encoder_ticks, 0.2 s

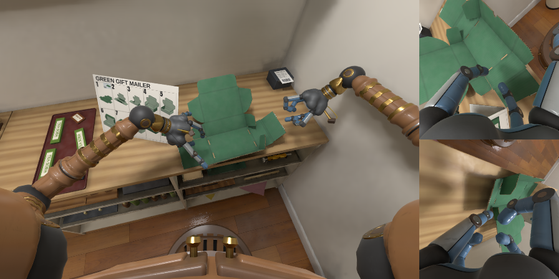R joints 66 71 -94 81 109 -80 -66, 673 -366 133, -9 60 -80, 26 79 56, 15, tips 0 0 178, 35 0 133, 0 34 132, -34 0 132. L joints 72 49 -103 125 63 -64 69, 556 58 131, 21 -63 -74, -95 -31 0, 195, tips 0 150 153, 15 0 179, 0 -139 161, -47 0 179. Torso joints 443. Base. Head 1 57. Camera 106 0 823, 54 1 -84, 2 -100 0
2799,2856,981,2965,3288,1141,1297,15,0,0,178,35,0,133,0,34,132,-34,0,132,2866,2604,879,3471,2765,1318,2837,195,0,150,153,15,0,179,0,-139,161,-47,0,179,443,0,0,2048,2061,2699

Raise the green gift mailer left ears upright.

2799,2857,981,2966,3287,1142,1298,14,0,0,178,35,-1,132,0,34,132,-34,0,132,2868,2603,879,3468,2769,1319,2834,195,0,151,152,14,0,179,0,-140,160,-47,0,179,442,0,0,2048,2061,2699
